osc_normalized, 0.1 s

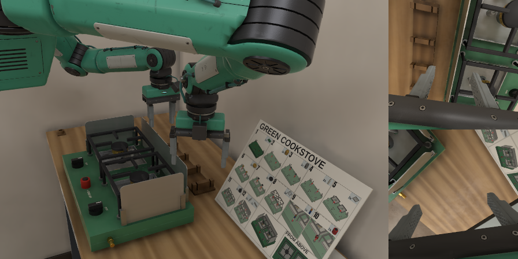R 429 -230 270, 0 1 -100, 84 -54 -1, 110. L 477 97 235, 0 0 -100, -100 5 0, 59. Base. Camera 32 -901 717, 45 79 -42, 87 -48 3

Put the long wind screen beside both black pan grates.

[-0.029, -0.023, 0.020, 0.002, 0.000, -0.024, -1.00, 0.034, 0.097, 0.044, 0.000, 0.000, 0.000, -0.80, 0.000, 0.000, 0.000]
